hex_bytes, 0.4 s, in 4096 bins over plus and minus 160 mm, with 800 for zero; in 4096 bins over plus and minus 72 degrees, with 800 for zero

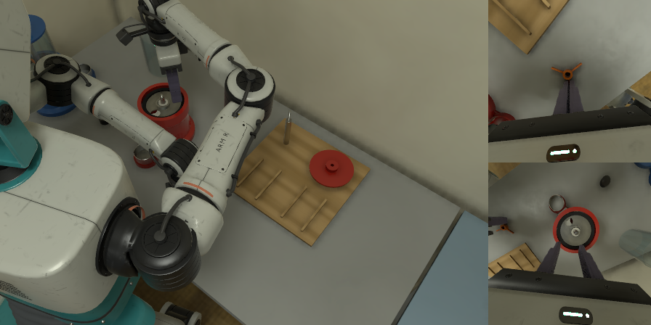R -176 820 773, 0 100 0, -25 0 97, 46. L -127 981 500, 0 100 1, 24 1 -97, 3. Base. Camera 996, 0 83 56, 100 0 0

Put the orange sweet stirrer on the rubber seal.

3FF65171A802803767A367F67F0731800800800FFF800800800
